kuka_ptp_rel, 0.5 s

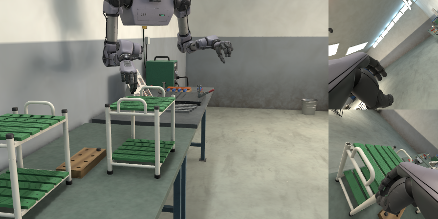R joints -18 -1 125 -11 -70 14, 371 -294 304, 2 0 -100, 97 -26 2, 12, tips 15 36 122, 22 63 125, 5 62 124, -12 43 56, -28 41 50. L joints -36 26 137 9 -22 8, 394 280 431, 63 -11 -77, -74 24 -63, 43, tips 15 -18 124, 23 -76 126, 5 -75 126, -11 -40 66, -27 -38 60. Torso joints 757. Base. Camera 1829 -1043 556, -82 53 -21, 54 84 0

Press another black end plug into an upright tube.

R: PTP_REL {A1 -0.22, A2 0.86, A3 0.15, A4 0.52, A5 -0.01, A6 0.53}
R: GRIP(0.0)
L: PTP_REL {A1 0.01, A2 -0.07, A3 0.01, A4 0.08, A5 -0.03, A6 -0.12}
L: GRIP(42.6)
